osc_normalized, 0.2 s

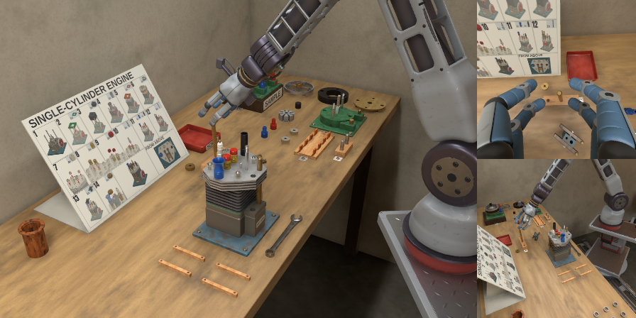R 751 -459 177, 54 -34 -77, -55 -84 -2, 50, tips 18 -38 147, 18 28 147, -18 27 147, -18 -27 147. Base. Camera 755 753 761, -5 -85 -52, -100 6 0

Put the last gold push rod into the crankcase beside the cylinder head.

[-0.001, -0.001, -0.002, 0.022, 0.035, -0.061, 0.44, 0.000, 0.044, 0.000, 0.000, -0.005, 0.000, 0.000, -0.006, 0.000, 0.000, 0.005, 0.000, 0.000, 0.000, 0.000]
